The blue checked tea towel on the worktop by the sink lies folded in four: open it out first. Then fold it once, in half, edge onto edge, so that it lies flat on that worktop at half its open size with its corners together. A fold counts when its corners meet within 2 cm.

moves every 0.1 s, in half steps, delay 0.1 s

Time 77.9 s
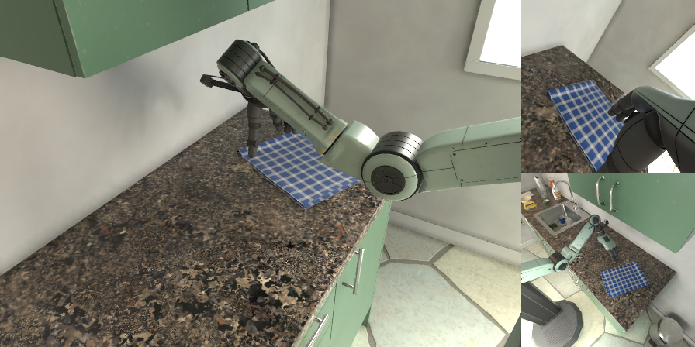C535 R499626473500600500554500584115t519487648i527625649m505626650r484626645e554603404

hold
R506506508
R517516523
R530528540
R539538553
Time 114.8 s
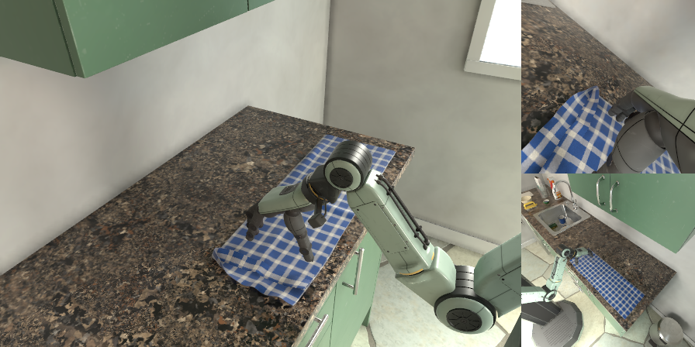C535 R503658414499600501414499551115t519487648i527625649m505625650r484626646e588661378

R498526497
R498522497
R499514498
R500506500
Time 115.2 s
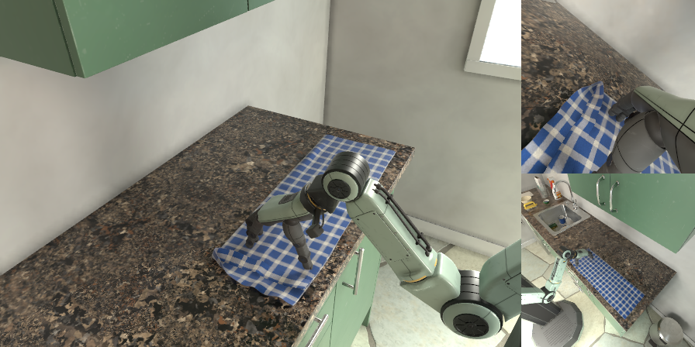C535 R503663414499600501415499552115t519487648i527625649m505625650r484626646e591663377

hold
hold
R500502500501500502500
R500504497
R497504492
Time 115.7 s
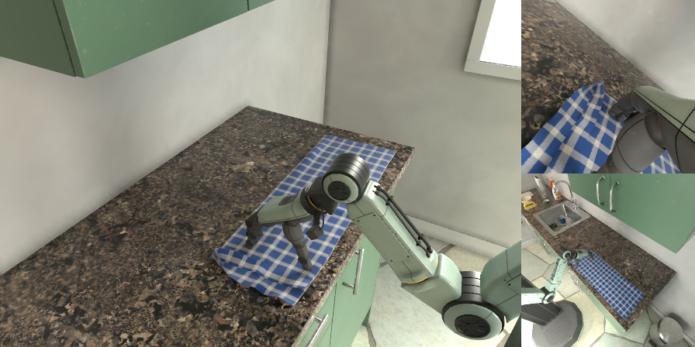C535 R502663414498600501415498552115t519487648i527625649m505625650r484626646e591663376

R491502484
R485500476
R482500469
R480500465
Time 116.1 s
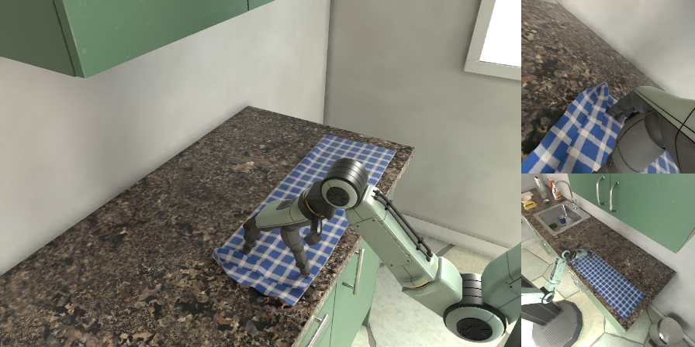C535 R501664411498600501415498552115t519487648i527625649m505625650r484626646e591663375

R480500465
R480500465
R480500465
R480498465
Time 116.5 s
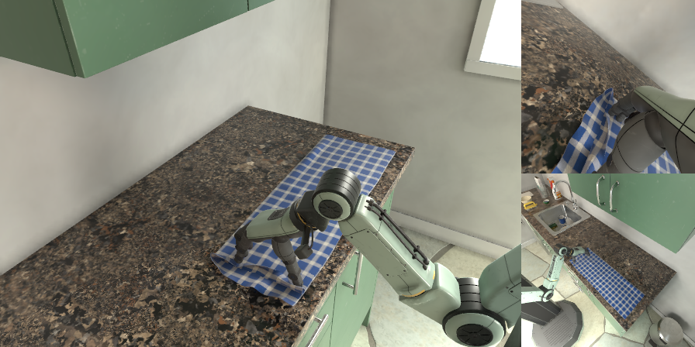C535 R496664403498600501415498552115t519487648i527625649m505625650r484626646e589662372

R481500467
R480500465
R480500465
R482500471
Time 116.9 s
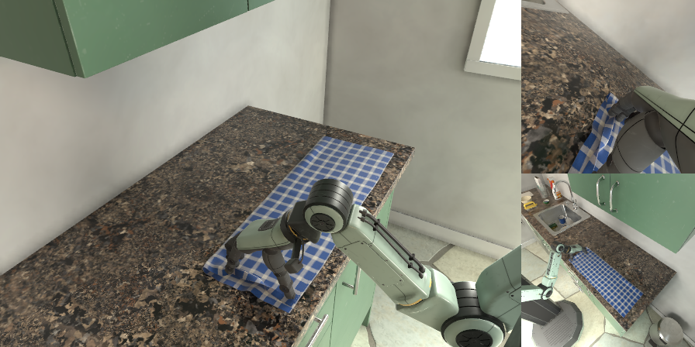C535 R492664396498600501415498552115t519487647i527625649m505625650r484626646e586661369

R485500476
R491500484t501500500
R495500489
R498500494
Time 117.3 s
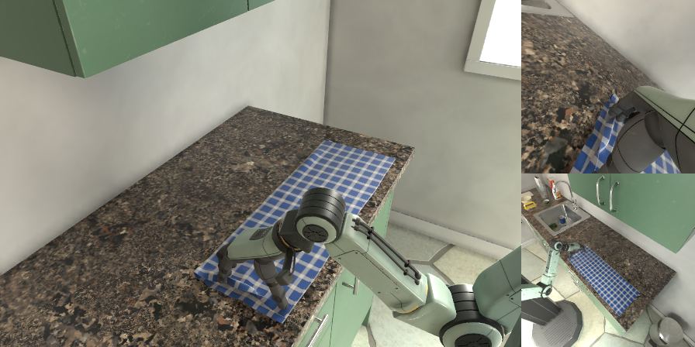C535 R488664390498600501415498552115t519487647i527625649m505625650r484626646e584661367

hold
R500500500t501499500
hold
hold
Rt501500500
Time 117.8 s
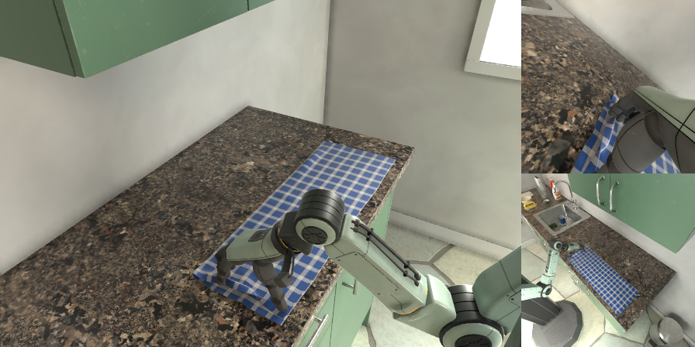C535 R488664390498600501415498552115t519486647i527625649m505625650r484626646e584661366

hold
R498500494
R493498488t501501500
R489498481
R485498476
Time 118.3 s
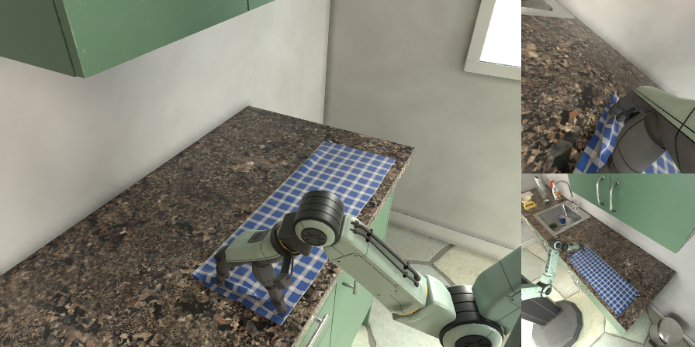C535 R487664388498600501415498552115t520487647i527625649m505625650r484626646e583660366

R483498473t499500500
R484496475t499506501i500496501m500498500r500499500
R494470492t499510501i500493501m500495500r500495500
R504442512i500493501m500492500r500492500
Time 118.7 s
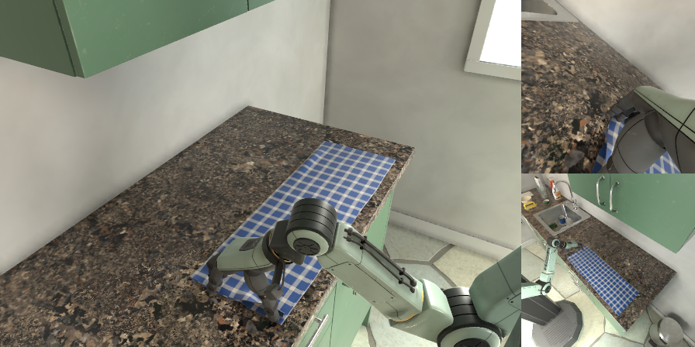C535 R483663383498600501415498552115t520488648i527624649m505625650r484626646e581659364

R512450533t500506500i500495500m500495500r500490500
R519474546i500496500m500495500r500496500
R519490543t500502500i500501500m500499500r500496500
R514494529t500511501i500495501m500496500
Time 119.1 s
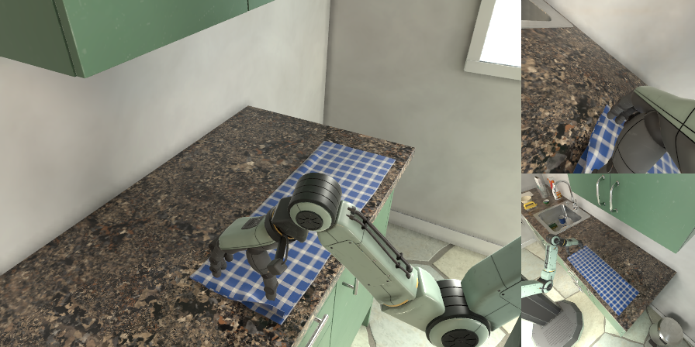C535 R486654389498600501415498552099t520498648i527616650m505618650r484616646e577657367

R508498514t499500500i500498500
R502500506t500498500
hold
hold
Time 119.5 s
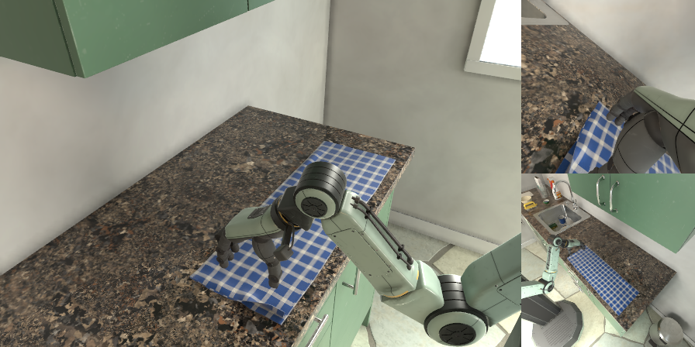C535 R488653393498600501415498552093t519501649i527613650m505614650r484614646e577657369

R517502490501500502500t500502500m500498500
R535506477502502503500t500506500i500497500m500495500r500496500
R554512465504504505500t500509500i500493500m500492500r500493500
R564516458502504506500t500510500i500490500m500490500r500490500
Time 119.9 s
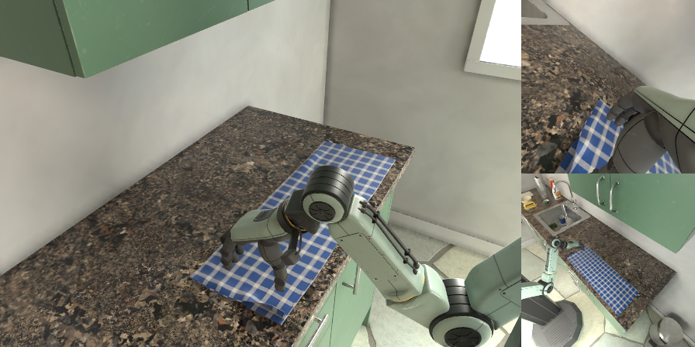C535 R491654391497600502415496553092t520502649i527613650m505612650r484614646e581659368

R555526467502504503500t500505500i500490500m500489500r500489500
R536536478t500504500i500497500m500495500r500496500
R515536489t500504500i500496500m500496500r500496500
R502528496t500501500i500499500m500499500r500497500
